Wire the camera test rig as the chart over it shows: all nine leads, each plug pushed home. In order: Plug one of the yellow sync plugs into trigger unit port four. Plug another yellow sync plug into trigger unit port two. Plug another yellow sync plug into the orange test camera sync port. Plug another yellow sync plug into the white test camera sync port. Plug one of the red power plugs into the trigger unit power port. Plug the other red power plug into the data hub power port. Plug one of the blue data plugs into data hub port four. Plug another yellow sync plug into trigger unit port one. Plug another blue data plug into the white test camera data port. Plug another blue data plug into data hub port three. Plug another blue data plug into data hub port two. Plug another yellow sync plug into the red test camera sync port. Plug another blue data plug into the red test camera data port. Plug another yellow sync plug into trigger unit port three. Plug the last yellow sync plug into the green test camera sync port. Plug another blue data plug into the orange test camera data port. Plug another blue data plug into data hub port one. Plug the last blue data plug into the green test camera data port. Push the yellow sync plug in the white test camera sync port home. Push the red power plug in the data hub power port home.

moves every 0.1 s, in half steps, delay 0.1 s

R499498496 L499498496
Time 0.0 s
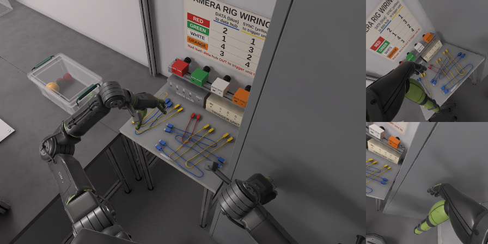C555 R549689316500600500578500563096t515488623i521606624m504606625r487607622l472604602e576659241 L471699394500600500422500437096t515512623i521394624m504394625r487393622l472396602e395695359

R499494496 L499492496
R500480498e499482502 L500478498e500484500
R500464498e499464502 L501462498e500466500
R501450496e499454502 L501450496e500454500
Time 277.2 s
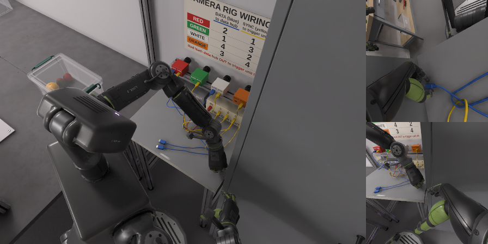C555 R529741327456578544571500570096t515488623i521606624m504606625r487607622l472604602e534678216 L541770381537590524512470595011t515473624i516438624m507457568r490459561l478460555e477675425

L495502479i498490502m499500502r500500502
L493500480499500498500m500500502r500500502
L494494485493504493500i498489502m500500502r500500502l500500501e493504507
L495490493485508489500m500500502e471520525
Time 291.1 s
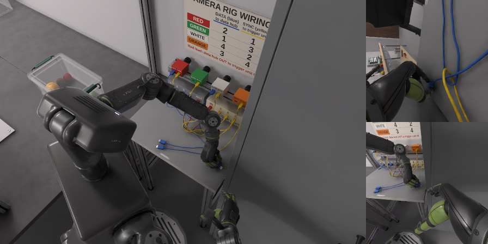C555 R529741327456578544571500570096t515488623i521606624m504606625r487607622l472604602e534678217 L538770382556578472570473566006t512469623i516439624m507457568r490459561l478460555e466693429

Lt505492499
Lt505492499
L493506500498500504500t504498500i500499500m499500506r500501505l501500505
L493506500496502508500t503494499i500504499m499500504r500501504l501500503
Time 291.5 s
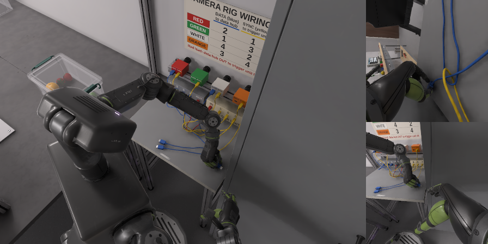C555 R529741327455578544571500570096t515488623i521606624m504606625r487607622l472604602e534678217 L538770382556578472570473566006t513469623i516439624m507457568r490459561l478460555e466693429

L494506502491502511500t503490498i501508498m500499500r500500499l501499500
L497506502484500516500t504487497i502510497m500500497r500500497
L496508501482500520500t505490498i501505499m500500497l501500498
L496510501482500520500t505492498i500502499m500500497r500500497l500500498
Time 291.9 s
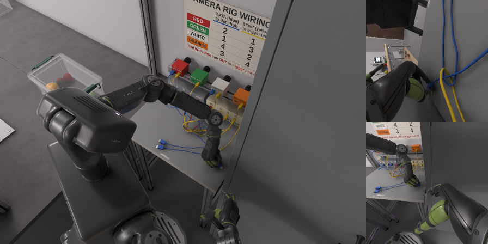C555 R529741327456578544571500570096t515488623i521606624m504606625r487607622l472604602e534678216 L539771382551580467572482567005t511470624i516443624m506456570r490459562l479460556e468695427

L496510501484500519500i500501500m500500497l500500498
L494510499485500518500t506493499i500499500m500500497r500500497l500500498
L496506498491500511500t504493499m500500497r500499498l500499498
Lm500499498
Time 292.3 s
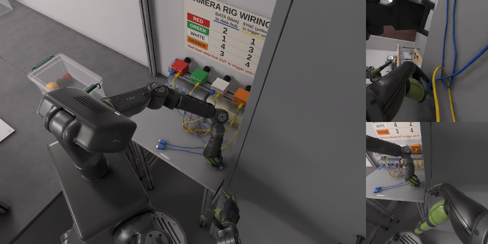C555 R529741327456578544571500570096t515488623i521606624m504606625r487607622l472604602e534678217 L539771383540581458573500569006t513471624i516443623m506457567r490460559l479460554e473699421

Lt502491498i500501500m500499498l500499498
Lt502490498i500502500r499499499
Lt502489498i500503500m500499499
Lt503482495i501509497
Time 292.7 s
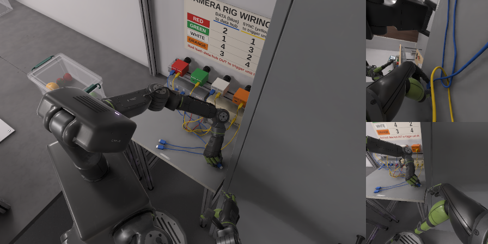C555 R529741327456578544571500570096t515488623i521606624m504606625r487607622l472604602e534678217 L539771383539581457573502569006t513471624i516443623m506456564r490458557l478459552e473700420

L495504496t504472490i503518492m500500501l500500501
L495502496t505468487i504523489m500501500l501500500
L494496499t506467486i505524488r500499499
L496488501502500499500m500500499l500500499
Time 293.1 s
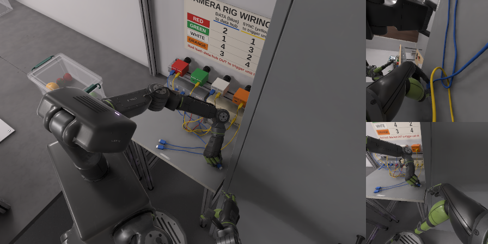C555 R529741327455578544571500570096t515488623i521606624m504606625r487607622l472604602e534678216 L538771382539581457573502568004t512469624i517444623m507456564r490458557l478459552e473700420

L497478502504498495500m500499499
L498470504505494494500t506475491i503519492r500499499e487472526
L499470506507486493500t505483495i502512496m500499499r500499499l500499499e479472532
L501470504509478491500t505486496i502509497
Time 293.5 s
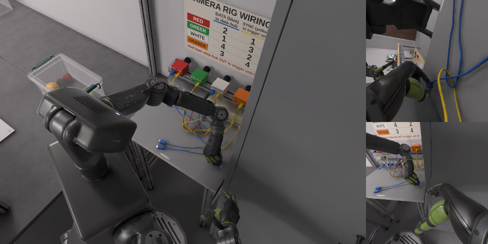C555 R529741327456578544571500570096t515488623i521606624m504606625r487607622l472604602e534678216 L539767383543582461571497571004t512468624i516443624m507455563r490457556l478459551e471696424

L502472506509474491500t504486496i502510496
L502474506509472491500i502511496l501500500
L502476506509472491500
L502478503508476494500
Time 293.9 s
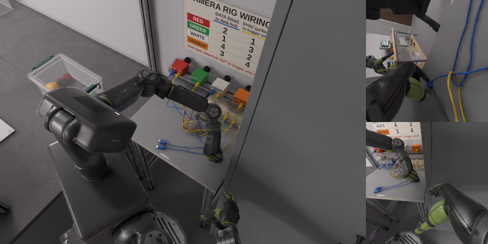C555 R529741327455578544571500570096t515488623i521606624m504606625r487607622l472604602e534678216 L540761385554581477555487583005t513468624i517442624m507454562r490456555l478458550e464691432

L501484502505484497500
L498490501503490498500
hold
L497496500499500498500
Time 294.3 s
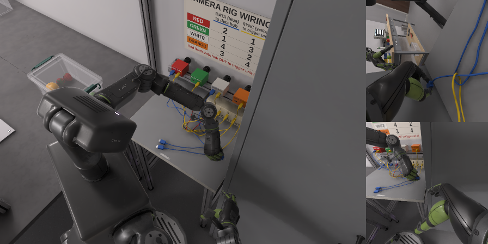C555 R529741327456578544571500570096t515488623i521606624m504606625r487607622l472604602e534678216 L541759386558580486544483588005t513468624i517441624m507454562r490456555l478458550e461688435

hold
hold
L501494504498494501500e501490502
L504488509498486501500
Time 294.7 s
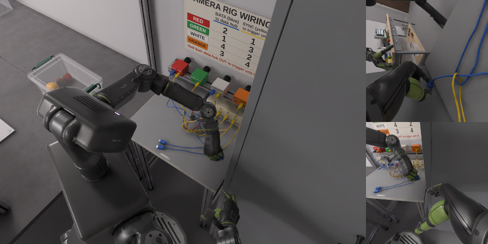C555 R529741327456578544571500570096t515488623i521606624m504606625r487607622l472604602e534678216 L541759386558580486544484588005t513468624i517441624m507454562r490456555l478458550e460688435

L506478515497476502500
L508474519494468502500t501487496i501512496
L510470522491464501500
L512470521491464501500
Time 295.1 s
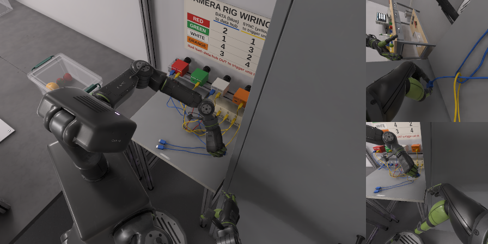C555 R529741327455578544571500570096t515488623i521606624m504606625r487607622l472604602e534678216 L542755389559581493529486595005t513468624i516441624m507454562r490456555l478458550e458685437

L514470520493464500500
L513470518493464500500e490472510
L512468521492462499500e490468510
L510466525492464499500e491464509
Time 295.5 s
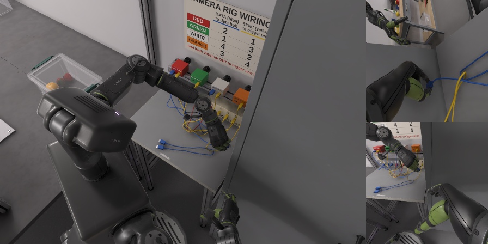C555 R529741327456578544571500570096t515488623i521606624m504606625r487607622l472604602e534678216 L546748394558581506499493600005t512468624i516441625m507454562r490456555l478458550e455680439

L506468530492464499500
L504470534492464499500
L501468536493464497500
L500468539493462497500
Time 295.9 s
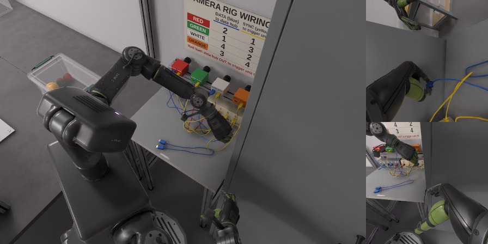C555 R529741327456578544571500570096t515488623i521606624m504606625r487607622l472604602e534678217 L548743400556581516474499597005t512468624i516441625m507454562r490456555l478458550e453672441

L502468538492462496500t503486496i502514495e512416489
L504470534492464496500t503482494i503517493
L504472534493468497500t504479493i504520491
L504472534496472498500t504476491i504523489e526426464
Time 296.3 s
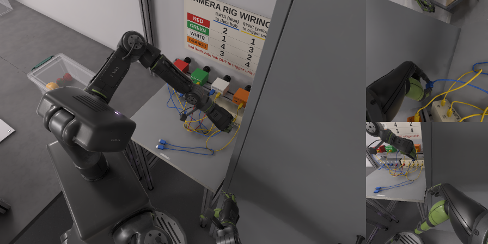C555 R528741327456578544571500570096t515488623i521606624m504606625r487607622l472604602e534678217 L548736409552581526449505586005t512468624i516442625m507454562r490456555l478458550e455653438

L502476538498472497500t506472489i504526487e505470487
L504478548495470496500t506477491i500521490e493488500
L506478557495468496500t508485496i499513495e491496504
L507482556497470495500t509488497i500510496e492498503
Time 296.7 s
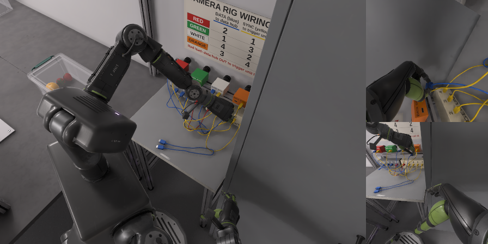C555 R529741327456578544571500570096t515488623i521606624m504606625r487607622l472604602e534678217 L550730420547581535429510570003t509467623i519443624m507454562r490456555l478458550e457643434

L511488551497474495500e498502501
L515494546498482497500i501511496e506510501
L516502537499492498500t503486496e510514500
L514504527
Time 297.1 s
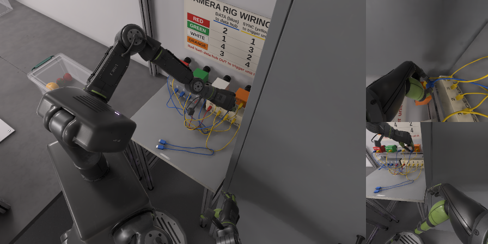C555 R529741327456578544571500570096t515488623i521606624m504606625r487607622l472604602e534678217 L553729430543581541420514558005t514469624i517442624m507454562r490456555l478458550e456643435

L509504516500498500500
L502500506
L498498501
hold
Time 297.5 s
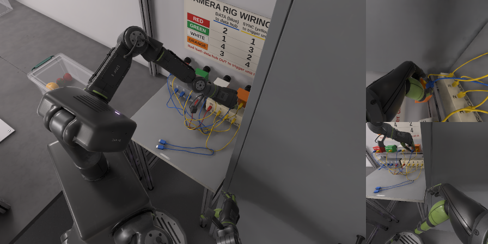C555 R529741327456578544571500570096t515488623i521606624m504606625r487607622l472604602e534678216 L555730434542581541419514557005t514469624i516442624m507454562r490456555l478458550e458645435

Lt501486496
hold
hold
hold
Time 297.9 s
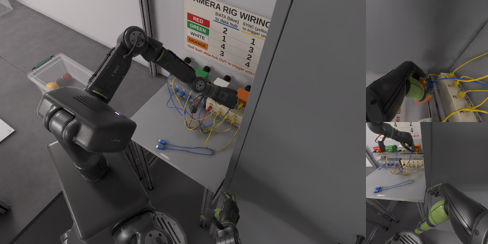C555 R529741327456578544571500570096t515488623i521606624m504606625r487607622l472604602e534678216 L555730434542581541419514557005t513469624i516442624m507454562r490456555l478458550e458645435

hold
hold
hold
hold
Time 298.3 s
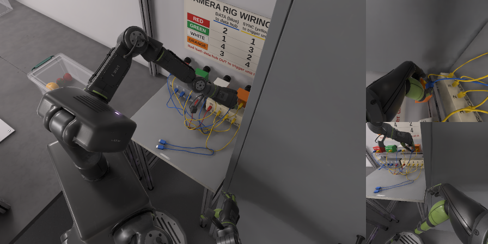C555 R529741327456578544571500570096t515488623i521606624m504606625r487607622l472604602e534678216 L555730434542581541419514557005t513468624i516442624m507454562r490456555l478458550e458645435

hold
hold
hold
hold
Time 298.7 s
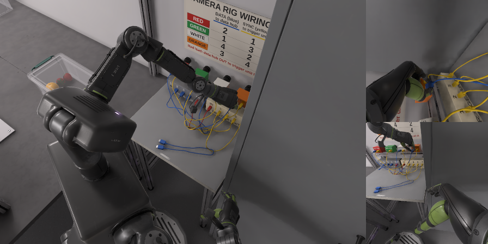C555 R529741327456578544571500570096t515488623i521606624m504606625r487607622l472604602e534678216 L555730434542581541419514557005t513468624i516442624m507454562r490456555l478458550e458645435

hold
hold
hold
hold
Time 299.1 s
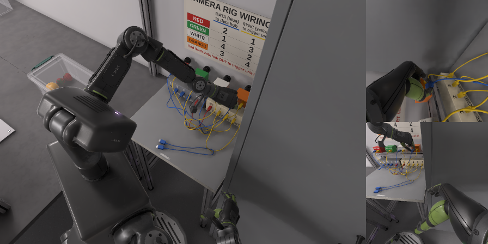C555 R529741327456578544571500570096t515488623i521606624m504606625r487607622l472604602e534678217 L555730434542581541419514557005t513468624i516442624m507454562r490456555l478458550e458645435

hold
hold
hold
hold
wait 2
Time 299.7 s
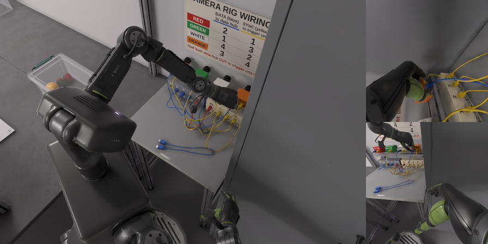C555 R529741327456578544571500570096t515488623i521606624m504606625r487607622l472604602e534678217 L555730434542581541419514557005t513468624i516442625m507454562r490456555l478458550e458645435

Lt501487496i502512495
hold
hold
hold
L498498501492496503500
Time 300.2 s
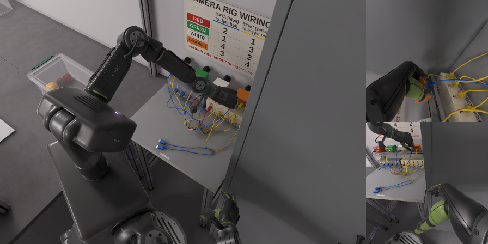C555 R529741327456578544571500570096t515488623i521606624m504606625r487607622l472604602e534678216 L555730434542581541419514557005t511468624i517442624m507454562r490456555l478458550e458645435

L500498503484494509500
L502500503481492511500t504486496
L502502503482492510500
L498500501489494505500
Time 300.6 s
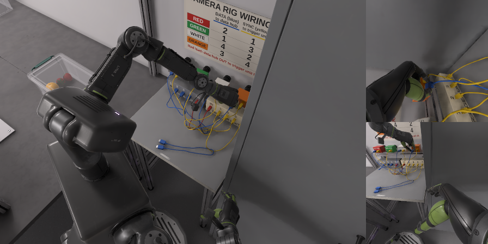C555 R529741327456578544571500570096t515488623i521606624m504606625r487607622l472604602e534678216 L555730434537586535416515552005t511468624i517442624m507454562r490456555l478458550e458645435

hold
hold
hold
L498498501
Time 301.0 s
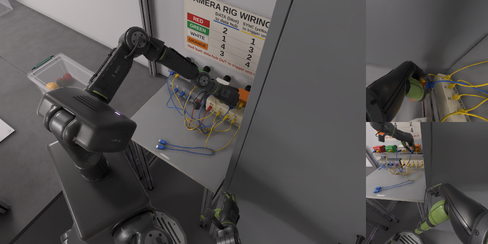C555 R529741327456578544571500570096t515488623i521606624m504606625r487607622l472604602e534678216 L555731434534589532414515549005t512468624i517442624m507454562r490456555l478458550e459645434

hold
hold
hold
hold
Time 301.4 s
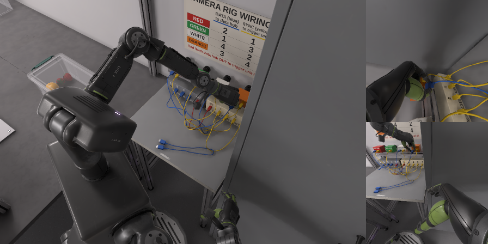C555 R529741327456578544571500570096t515488623i521606624m504606625r487607622l472604602e534678216 L555731434534589532414515549005t512468624i517442624m507454562r490456555l478458550e459646434

hold
hold
hold
hold
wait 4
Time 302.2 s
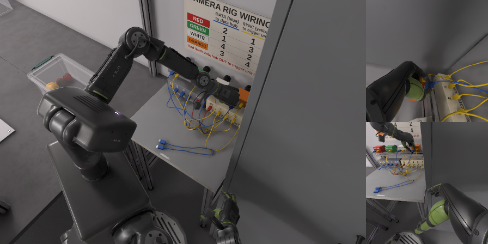C555 R529741327456578544571500570096t515488623i521606624m504606625r487607622l472604602e534678216 L555731434534589532414515549005t512468624i517442624m507454562r490456555l478458550e459646434

hold
hold
hold
hold
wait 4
